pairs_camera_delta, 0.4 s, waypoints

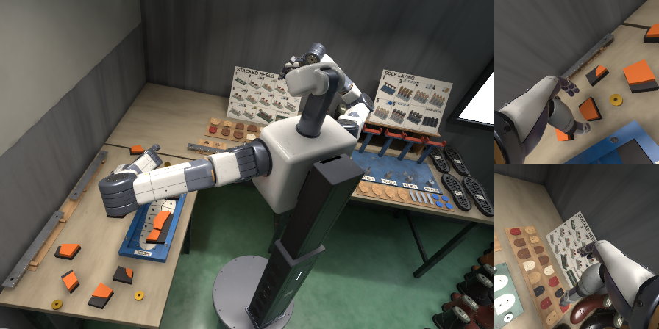R 196 -397 1482, -16 72 68, -50 -65 57, 96, tips 15 -12 123, 21 106 124, 4 106 125, -13 107 122, -28 104 102. L -498 81 1255, -22 70 68, 96 29 1, 71, tips 15 -4 125, 24 -90 126, 6 -90 125, -10 -40 66, -22 -40 59. Camera 1066, 16 -72 -68

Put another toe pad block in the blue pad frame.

R: position x=+0 y=+0 z=+0 | L: position x=-5 y=+14 z=+11 rotation rx=+0.3 ry=-0.9 rz=-0.2 grip=+1 thumb thumb_x=+0 thumb_y=+0 thumb_z=+0 index index_x=+0 index_y=+0 index_z=+0 middle middle_x=+0 middle_y=-1 middle_z=-1 ring ring_x=+0 ring_y=+0 ring_z=-1 little little_x=+0 little_y=+0 little_z=+0
